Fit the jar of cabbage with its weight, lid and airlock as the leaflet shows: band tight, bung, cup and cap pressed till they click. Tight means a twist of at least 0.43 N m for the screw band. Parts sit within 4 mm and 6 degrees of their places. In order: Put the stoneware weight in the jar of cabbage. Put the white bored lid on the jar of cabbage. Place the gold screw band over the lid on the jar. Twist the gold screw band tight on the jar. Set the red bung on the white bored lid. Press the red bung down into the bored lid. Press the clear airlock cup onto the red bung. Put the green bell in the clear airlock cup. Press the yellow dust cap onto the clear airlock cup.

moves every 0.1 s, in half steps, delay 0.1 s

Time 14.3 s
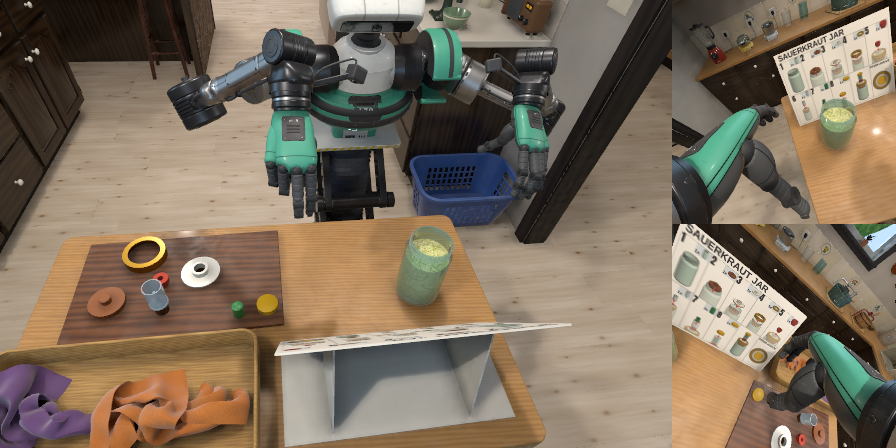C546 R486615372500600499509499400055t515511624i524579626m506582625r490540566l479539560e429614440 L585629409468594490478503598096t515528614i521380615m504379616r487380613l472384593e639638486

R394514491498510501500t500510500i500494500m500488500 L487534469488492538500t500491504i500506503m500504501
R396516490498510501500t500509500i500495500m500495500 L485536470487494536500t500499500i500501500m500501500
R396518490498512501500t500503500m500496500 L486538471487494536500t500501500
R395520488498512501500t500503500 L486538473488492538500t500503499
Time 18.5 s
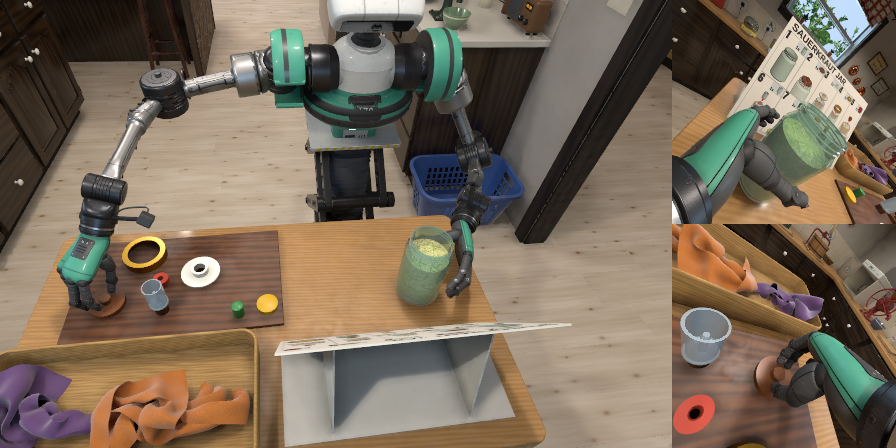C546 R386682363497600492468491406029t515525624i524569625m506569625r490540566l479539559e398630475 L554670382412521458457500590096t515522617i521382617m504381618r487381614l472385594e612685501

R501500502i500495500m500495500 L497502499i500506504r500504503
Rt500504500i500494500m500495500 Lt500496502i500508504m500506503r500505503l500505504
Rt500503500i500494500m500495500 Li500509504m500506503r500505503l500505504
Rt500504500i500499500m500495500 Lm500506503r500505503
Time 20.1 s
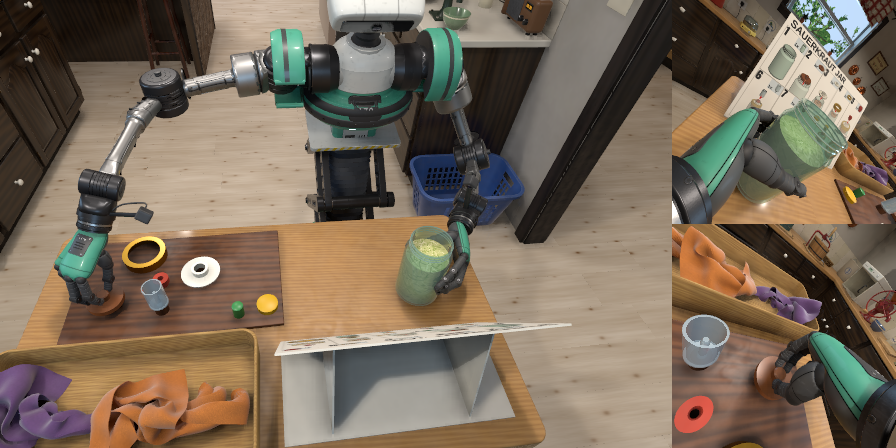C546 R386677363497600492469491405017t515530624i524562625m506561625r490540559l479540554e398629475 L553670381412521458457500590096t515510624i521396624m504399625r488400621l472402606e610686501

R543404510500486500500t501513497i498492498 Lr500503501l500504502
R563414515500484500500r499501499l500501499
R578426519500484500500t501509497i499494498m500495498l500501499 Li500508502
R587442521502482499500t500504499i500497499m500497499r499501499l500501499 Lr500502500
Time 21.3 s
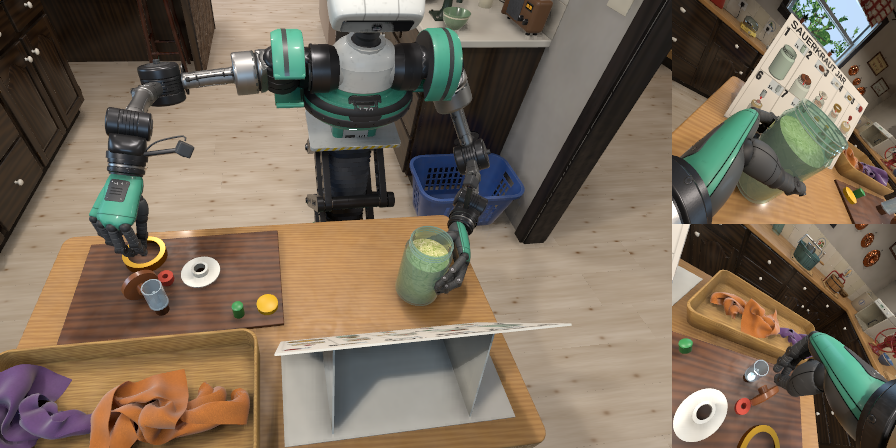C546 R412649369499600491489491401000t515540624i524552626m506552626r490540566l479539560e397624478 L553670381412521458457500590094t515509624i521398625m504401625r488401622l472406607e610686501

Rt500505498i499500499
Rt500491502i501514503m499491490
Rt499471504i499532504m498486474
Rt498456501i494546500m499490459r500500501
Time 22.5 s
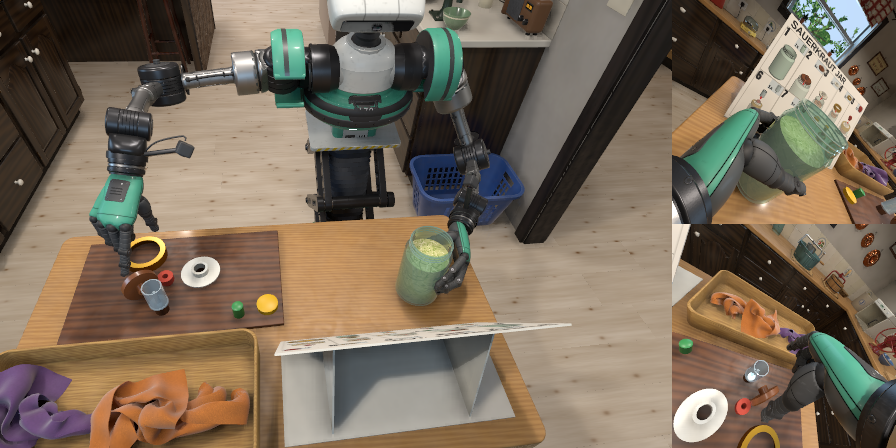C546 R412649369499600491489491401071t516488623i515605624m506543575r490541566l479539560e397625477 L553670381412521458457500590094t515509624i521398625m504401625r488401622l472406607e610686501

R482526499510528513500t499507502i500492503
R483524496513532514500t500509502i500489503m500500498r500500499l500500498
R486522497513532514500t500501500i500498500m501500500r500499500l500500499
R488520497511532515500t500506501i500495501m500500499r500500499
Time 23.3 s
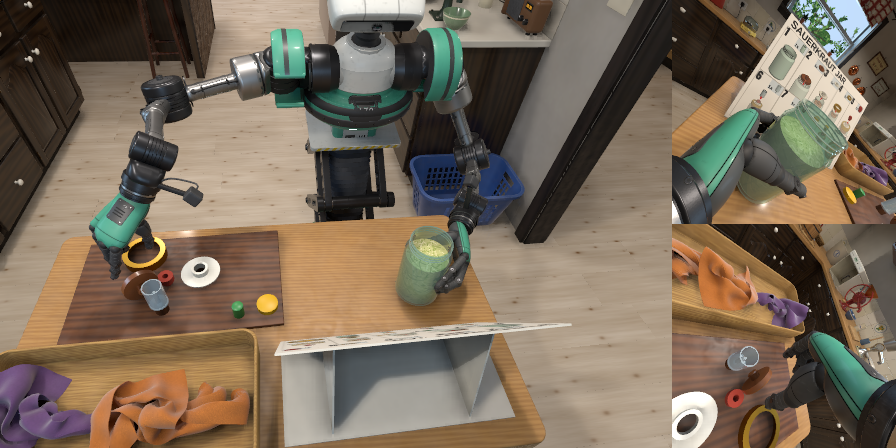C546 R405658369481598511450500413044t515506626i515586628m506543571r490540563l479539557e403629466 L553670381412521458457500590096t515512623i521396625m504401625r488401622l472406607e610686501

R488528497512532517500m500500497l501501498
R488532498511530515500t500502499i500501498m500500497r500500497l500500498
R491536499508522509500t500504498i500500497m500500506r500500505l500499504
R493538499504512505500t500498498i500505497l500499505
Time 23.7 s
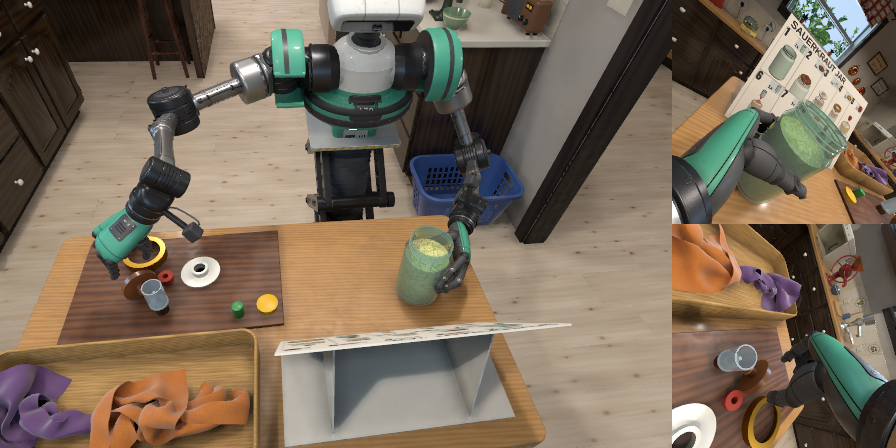C546 R403663369475594524432500427035t515511626i515579629m506543568r490540560l479540555e409631457 L553670381412521458457501590096t515512623i520396625m504401625r488401622l472406607e610685501

R496526500t500491499i500512498
R500510500501502502500t500485500i500516499
Rt500486500i500514499
hold
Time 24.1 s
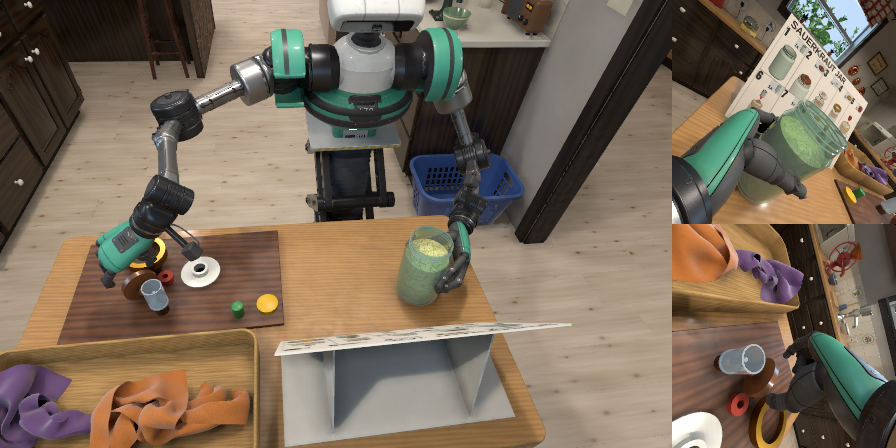C546 R402669369474593527428500431046t515505625i516589626m506543574r490540566l479539559e410633456 L553670381412521458457501590096t515512623i520396625m504401625r488401622l472406607e610685501

hold
R499514503t500497500i500502500
R502526504499498498500t500495500i500504500 Lm500510501r499502500
R502534504
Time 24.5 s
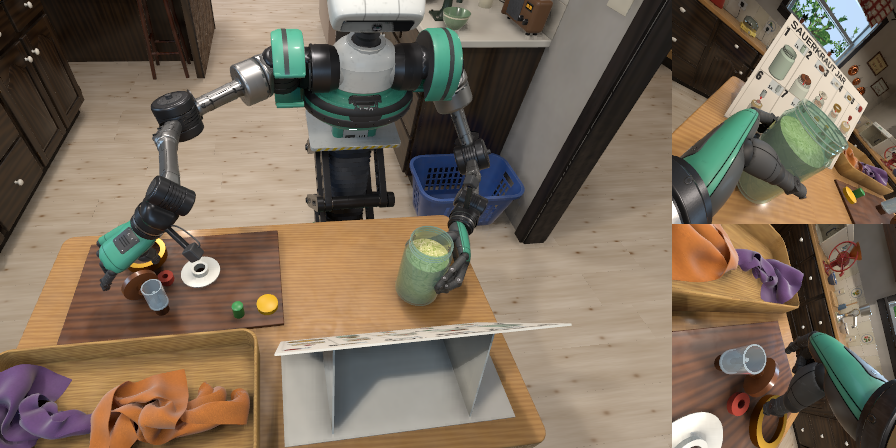C546 R402670369474593527428500431060t515496624i515598625m506543574r490540566l479539560e410633456 L553670381412521458457500590096t515512623i520396625m504401625r488401622l472406607e610685501

R501532502
R499528503
R498522501t500503500i500497500
R500512500t500506500i500495500
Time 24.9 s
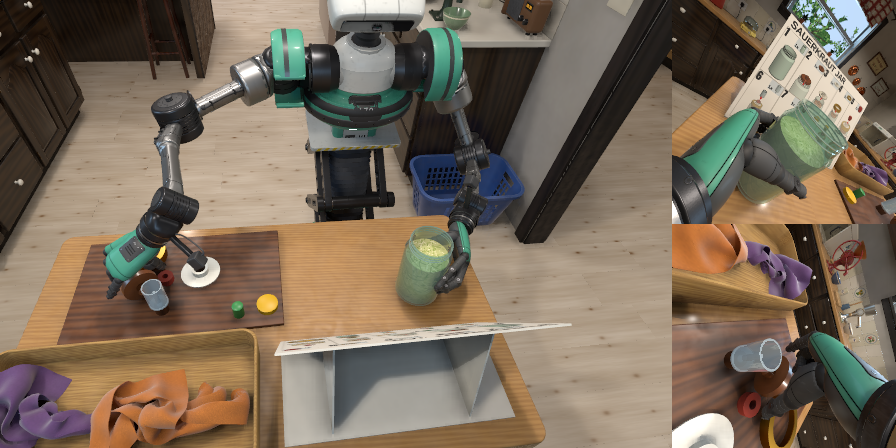C546 R402676370474593527428500430066t515492624i515601625m506543574r490540566l479539560e410635457 L553670381412521458457501590096t515512623i520396625m504401626r487401621l472406607e610686501

Ri500495500
Rt500505500i500495500
Rt500505500i500495500
Rt500506500i500495500
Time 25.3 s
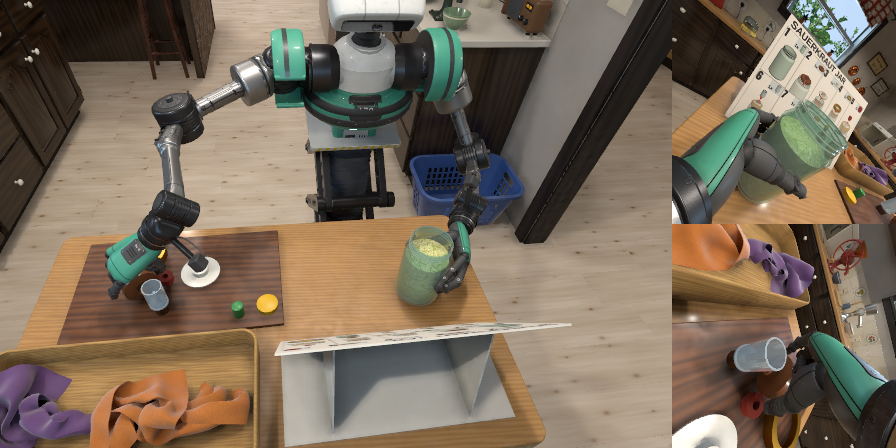C546 R402678370474593527428500430057t515498624i515595625m506543574r490540566l479539560e410635457 L553670381412521458457501590096t515512623i520396625m504401626r487401621l472406607e610686501

Rt500505500i500495500
Rt500505500i500495500
R498502501t500502500i500495500
Rt500501500i500495500 Lr500503501
Ri500495500
Rt500504500i500497500
Rt500511500i500491500m500500499r500500499l500500499
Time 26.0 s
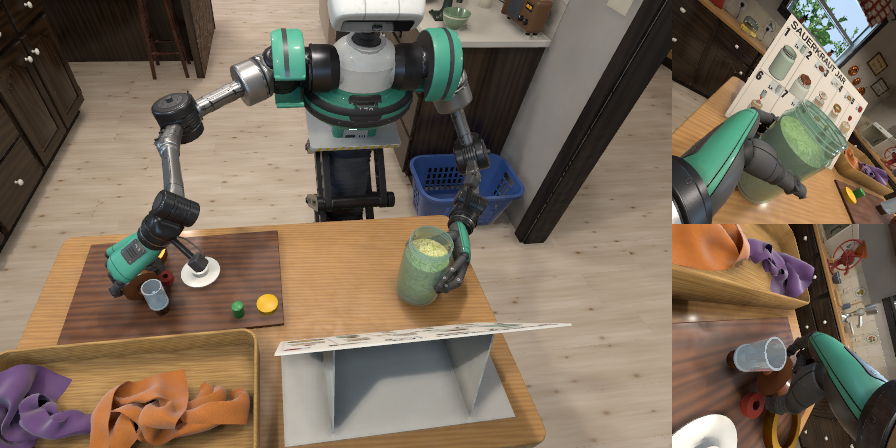C546 R402678370474593527428500430047t515503624i515586625m506543574r490540566l479539560e410635457 L553670381412521458457501590096t515512623i520396625m504401626r487401622l472406607e610686501

R498500501t501518500i501485499m500500497r500500497l500500497
R492490497493500494500t501524499i502478498l501500497
R484480494486500487500m500500497r500500497
R476480495480500478500t501524498i502477497m500500497r500500497l501501498
R472488495475500476500m500500497l501500498
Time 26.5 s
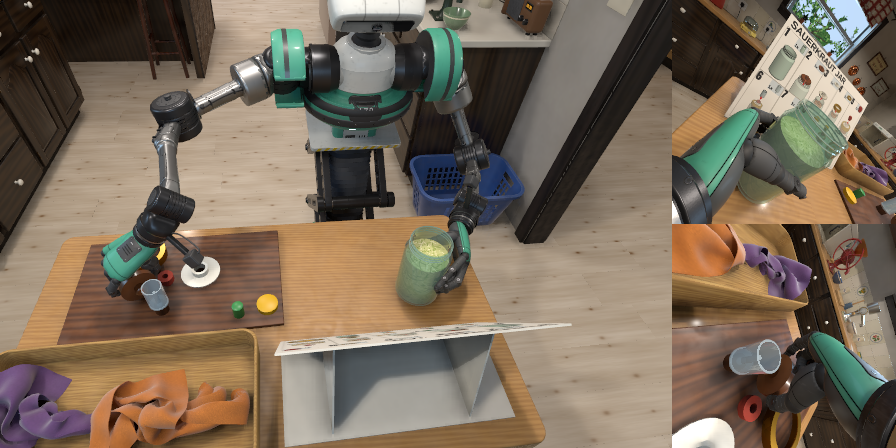C546 R401676369478595522428500430044t515506624i516585625m506543571r490540563l479539557e408634459 L553670381412521458457501590096t515512623i520396625m504401626r487401622l472406607e610686501

R470494495471500473500m500500497r500500497l500500498
R472496497471500473500m500500497r500500497l500500498
R473498498473500472500
R475500498473500472500i501476497m500500497r500501497l500501498
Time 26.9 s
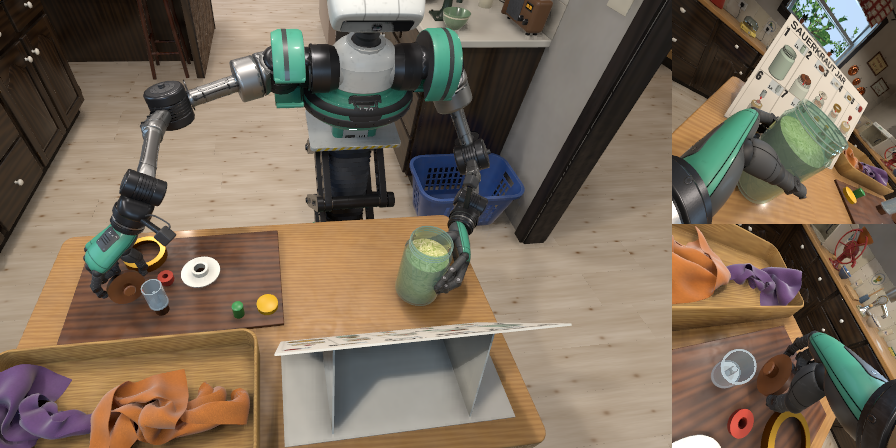C546 R396675367496600504428500430043t515506624i516585625m506544567r490540560l479539554e402632468 L553670381412521458457501590096t515512623i520396625m504401626r487401622l472406607e610686501

R475500498471500473500
R476500499471500473500
R474500500473500472500t502523498m500501498r500501499l500501499
R473502498472500471500
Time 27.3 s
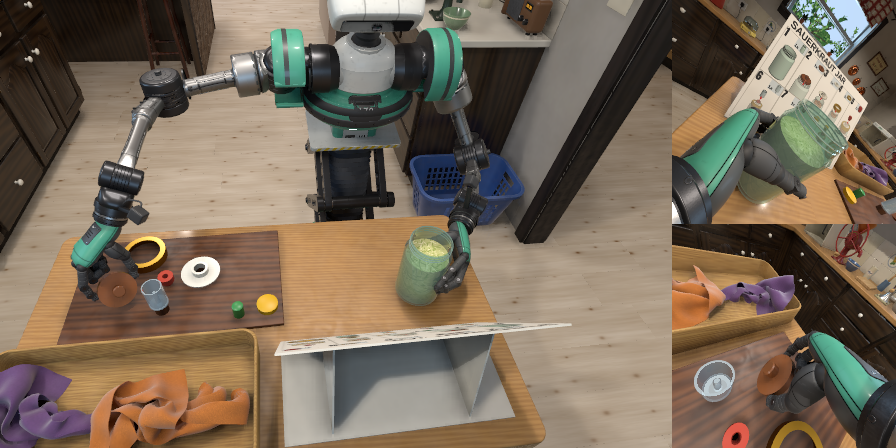C546 R392675366513598486428500430043t515506624i515585625m506544564r490541557l479540552e397629477 L553670381412521458457501590096t515512623i520396625m504401626r487401622l472406607e610686501

R472504497470500471500
R472506497471500473500r499501499l500501499
R470510495474500474500
R470512495477502477500
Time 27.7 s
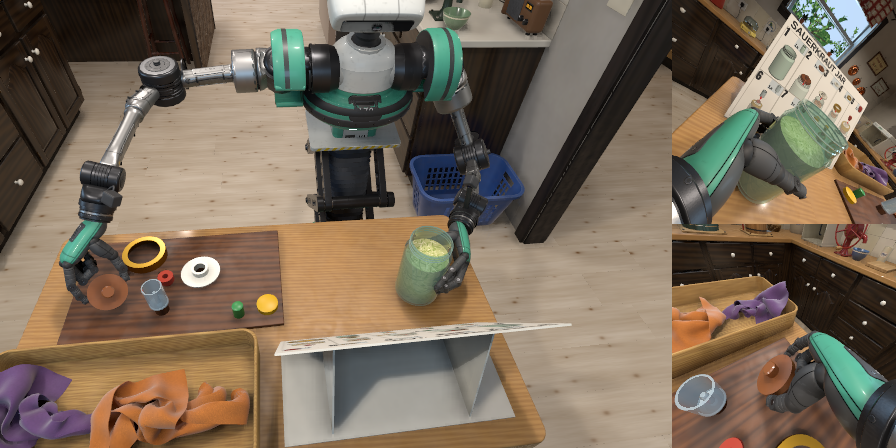C546 R387676365534587465429500430044t515506624i515585625m506545563r490542556l478541551e395625483 L553670381412521458457501590096t515512623i520396625m504401626r487401622l472406607e610686501

R479506496486502487500
hold
R500500500497500499500
hold
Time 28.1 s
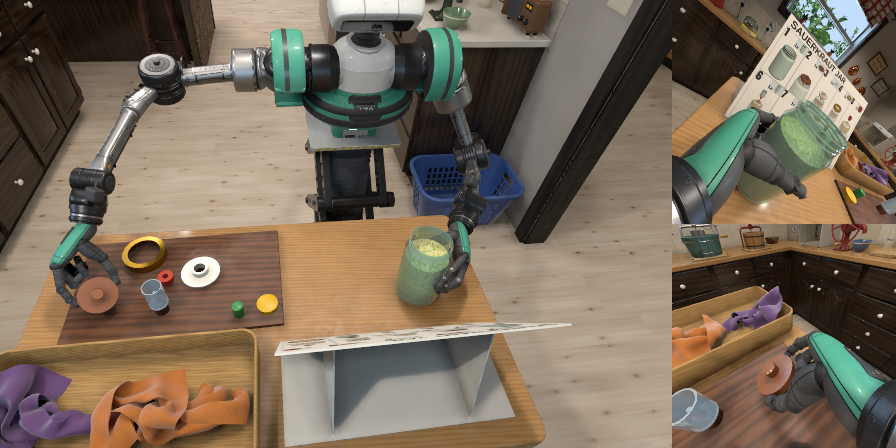C546 R383677363542579456428500431044t515506624i515585625m506545563r490542556l478542551e395625484 L553670381412521458457501590096t515512623i520396625m504401626r487401622l472406607e610686501

hold
Rt502522498i502478497r500501500
R500502500t501520499i501480498
R500508500t501518499i501482498
R500512500t502517499i501483499
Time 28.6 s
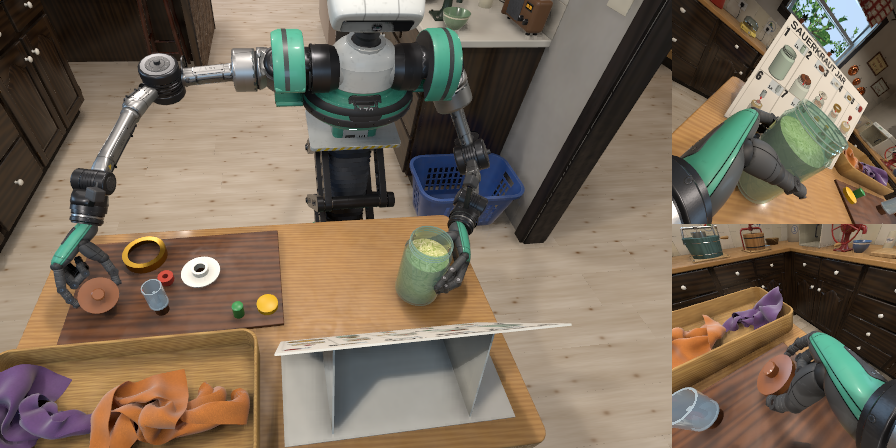C546 R383677363543579455428500431044t515506624i515585625m506545563r490543556l478542551e395625484 L553670381412521458457501590096t515512623i520396625m504401626r487401622l472406607e610686501

R498512501t501516499i501484499
R498510501
R499510503t501515500i501484499
R499510503
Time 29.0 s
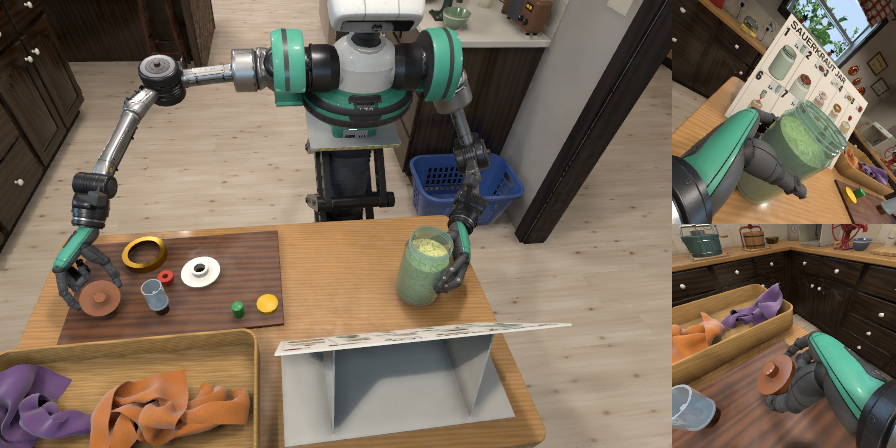C546 R383680363543579455428500431044t515506624i515585625m506545563r490543556l478542551e395626484 L553670381412521458457501590096t515512623i520396625m504401626r487401622l472406607e610686501

R495508504i501485499
R495508504
R494508507
R494510507
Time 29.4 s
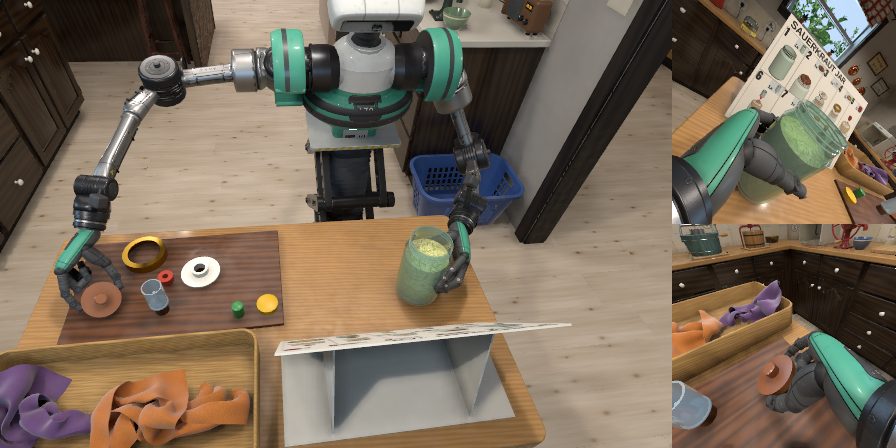C546 R383682364543579455428500430045t515505625i514585625m506545563r490543556l478542551e395626484 L553670381412521458457501590096t515512623i520396625m504401626r487401622l472406607e610686501

R495510504
R497512503
R497512503
R497510503t500514499i502485499
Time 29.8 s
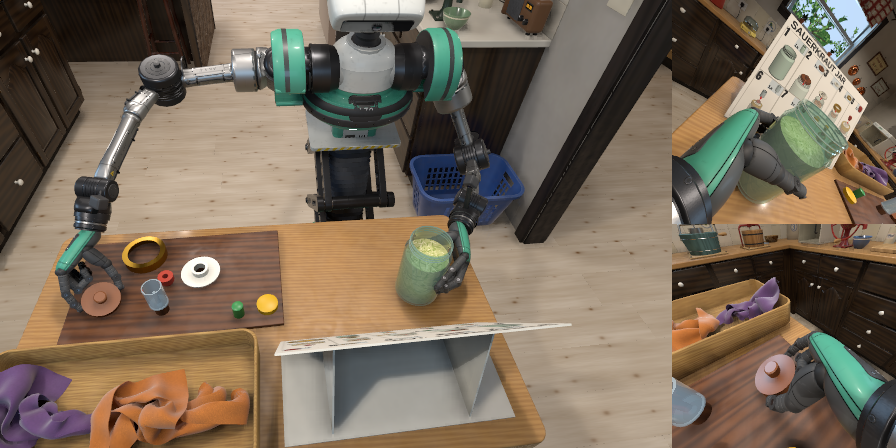C546 R382684365543579455428499431045t515505625i514585625m506545563r490543556l478542551e395626484 L553670381412521458457501590096t515512623i520396625m504401626r487401622l472406607e610686501

R498504501
hold
R500500500
hold
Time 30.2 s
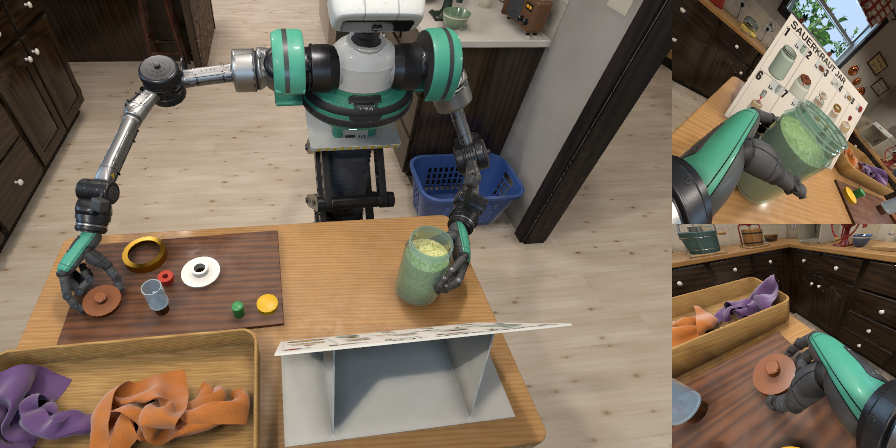C546 R381686365543579455428500431044t515506624i515584625m506545563r490543556l478542551e395626484 L553670381412521458457501590096t515512623i520396625m504401626r487401622l472406607e610686501

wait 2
R500500500
R500502500
hold
R500500500i501486499
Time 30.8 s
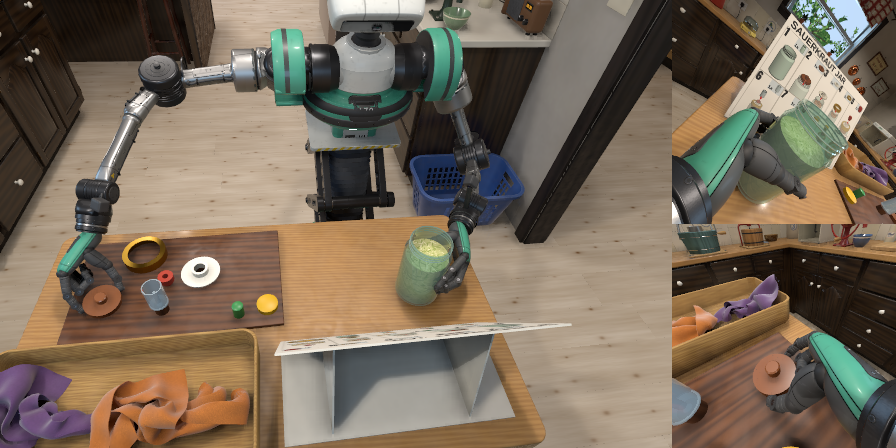C546 R382686365543579455428500431044t515506624i515584625m506545563r490543556l478542551e395627484 L553670381412521458457501590096t515512623i520396625m504401626r487401622l472406607e610686501

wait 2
Rt500507500i500493500
R500498500t501500500i501500500
Rt500499500i500501500 Lt500483504i501509503m500509500r501502500
Rt500498500i500502500
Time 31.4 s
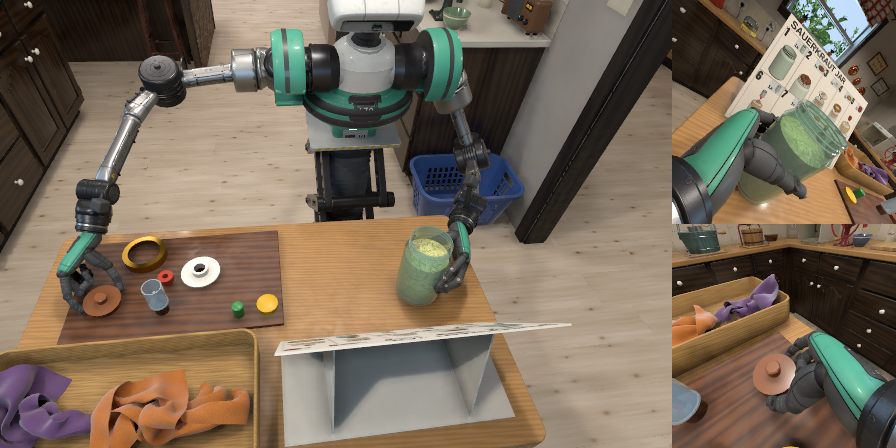C546 R382686365543579455428500431045t514505624i515585625m506545563r490543556l478542551e395627484 L553670381412521458457501590096t515512623i520396625m504401626r487401622l472406607e610686501

Rt500498500i500502500
R500496500t500497500i500503500
R500480500501498502500t500493500i500509500m500499504r500498504l500498503
R500462500502496506500t500490500i500512500m500498507r500499503l500499503
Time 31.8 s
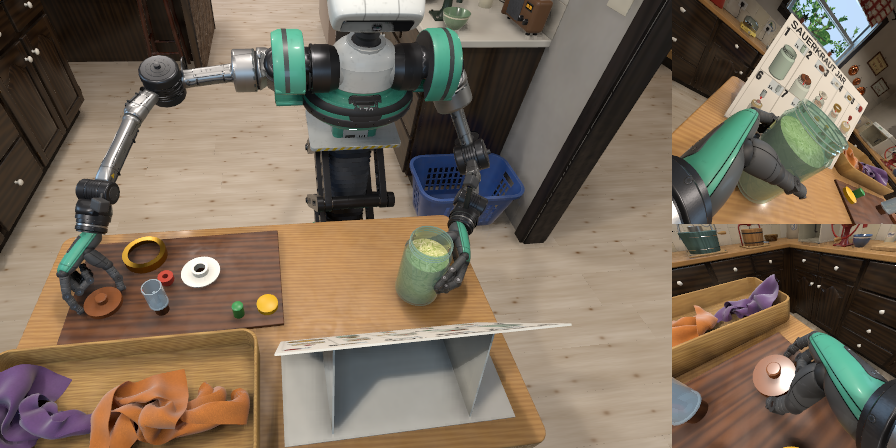C546 R382686365543579455428500430049t514503624i515588625m506545563r490543556l478542551e395627484 L553670381412521458457500590096t515512623i521397625m504401626r488401622l472406607e610686501

R503452497509490516500t500493500m500499509r500498507l501498506
R507456495513484525500l501499503
R508458494514482527500m500501505r500500504
R508462494510482524500r500500502l500500502
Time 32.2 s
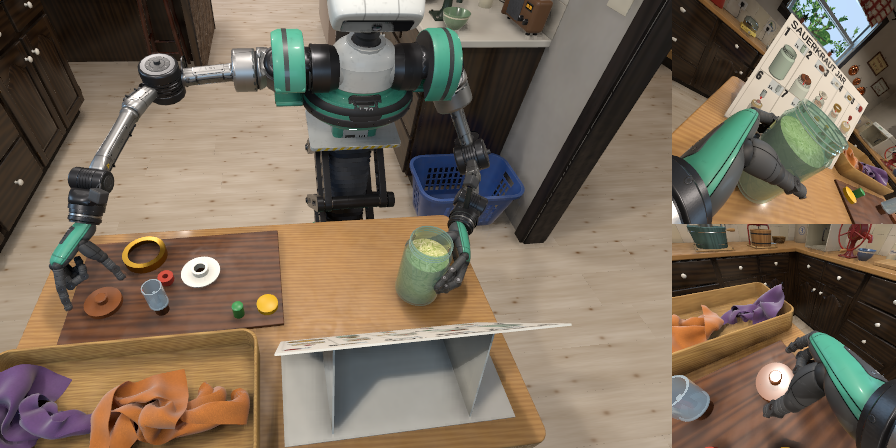C546 R382677365537585462433496426063t514494624i515600625m506543571r490541562l478540556e395625484 L553670381412521458457500590096t515512623i521397625m504401626r488401622l472406607e610686501

R505476496506490515500t501500500r500500502
hold
Rr500500502l500500502
hold
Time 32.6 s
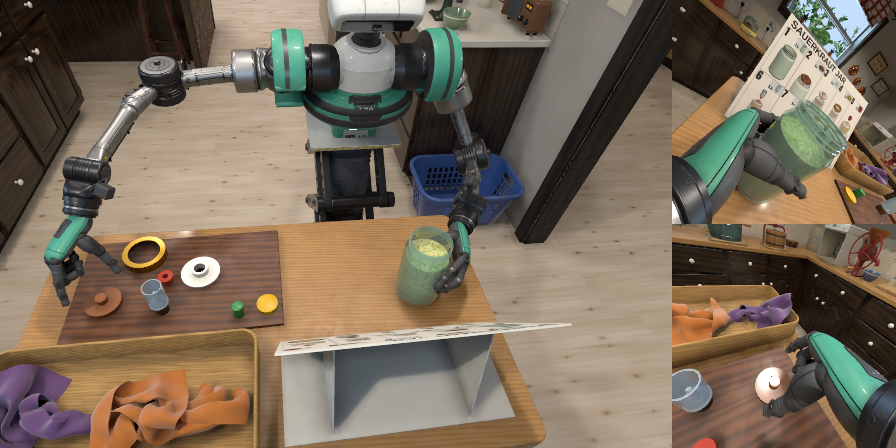C546 R383673364530591470440493421063t515494624i515600625m506544574r490541564l478540558e395626483 L553670381412521458457500590096t515512623i521397625m504401626r488401621l472406607e610686501

Rl501500501
Ri501501500m500500504
Rt500498500i504503500m499505523
R498498501t500495499i507505499m498528544r500499500
Rt500494499i507505499m499552545 Lt501483504i499507502r500503501
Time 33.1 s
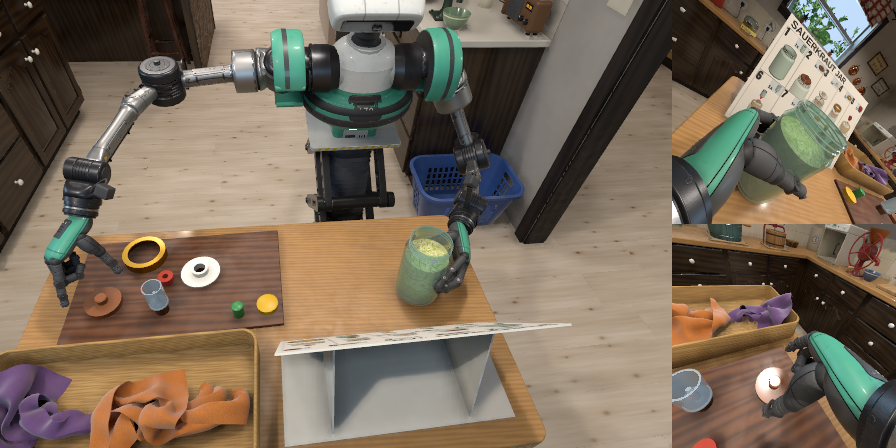C546 R383673364530591470440493421066t515493624i517602625m506544588r490541566l479540559e395626483 L553670381412521458457500590096t515512623i521397625m504401626r488401621l472406607e610686501

Ri505503499m499553528l500499500
R500500500m502538508
Rm502518500
hold
